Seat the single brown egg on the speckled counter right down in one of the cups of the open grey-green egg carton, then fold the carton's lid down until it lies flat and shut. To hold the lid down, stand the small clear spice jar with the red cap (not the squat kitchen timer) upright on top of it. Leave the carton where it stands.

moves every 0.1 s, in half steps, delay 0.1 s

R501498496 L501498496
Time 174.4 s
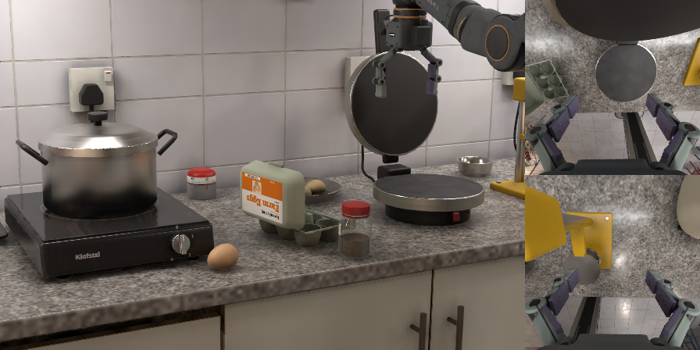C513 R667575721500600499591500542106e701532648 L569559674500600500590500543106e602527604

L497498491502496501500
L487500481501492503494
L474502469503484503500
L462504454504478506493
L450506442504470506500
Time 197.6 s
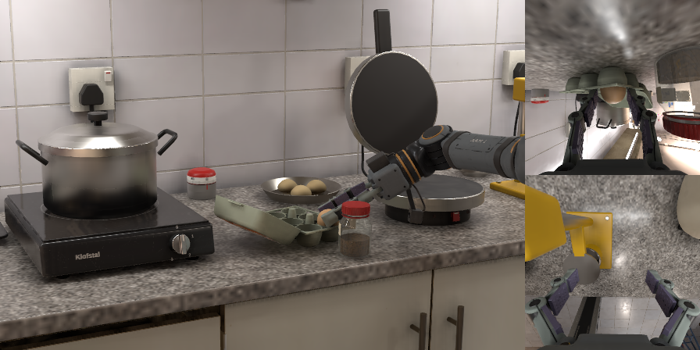C513 R667575721500600499591500542106e701531648 L530606630415552497503498400051e615561561

L501496498
L503490499
L504482499500500500503
L509470499
L511460497
L515446499
L515440499
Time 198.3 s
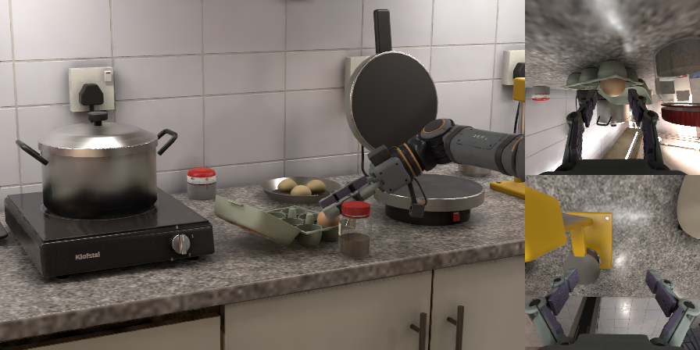C513 R667575721500600499591500542106e701531648 L530602630415552497503498400054e616562560

L515436501
L512444502
L508462501
hold
hold
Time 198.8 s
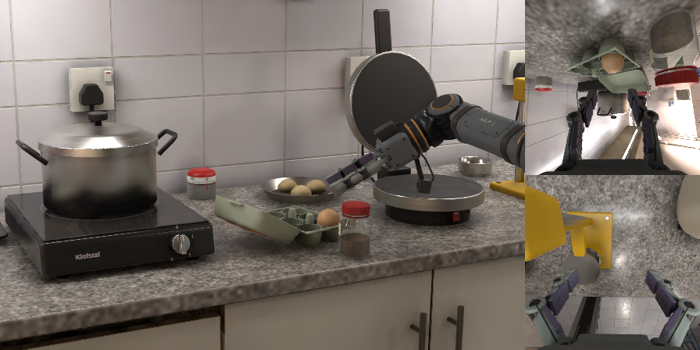C513 R667575721500600499591500542106e701531648 L533591631415552497502498400054e617562559

hold
hold
L501496496505498497497
L500492494510494495495
L499486491518492489500
L495482488524488485500
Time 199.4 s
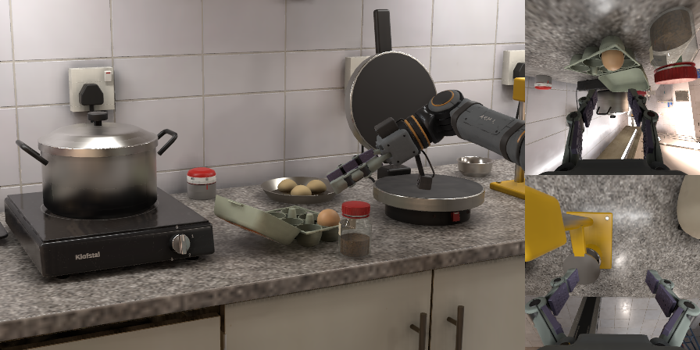C513 R667575721500600499591500542106e701531648 L533590631415553497504500400053e617562559

L494480486529484482496
L493478483532482479492
L493476483535482478500
L493474483535482476495
L493474483537482476500
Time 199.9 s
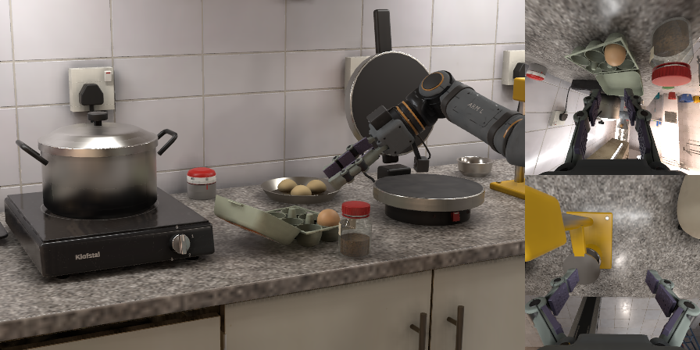C513 R667575721500600499591500542106e701531648 L532587628423563500515518403041e610561555

L493474483537482476496
L493474483537480476500
L491474482535480476496
L488482477530476474500
L484490472526474473497
